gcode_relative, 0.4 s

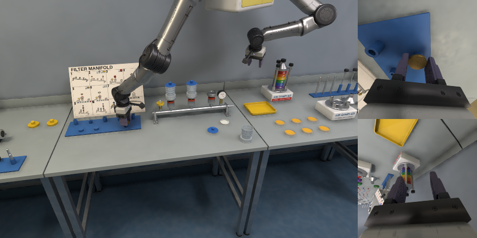R -9 -210 287, 9 -41 -91, 98 21 0, 53. L 346 467 42, 0 0 -100, -59 81 0, 39. Base. Camera -655 1032 732, 61 -59 -52, -70 -71 -1

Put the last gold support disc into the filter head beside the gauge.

T2 G91 G1 X-38.2 Y-9.4 Z35.5 A0.1 B-0.2 C-0.3 S28.7
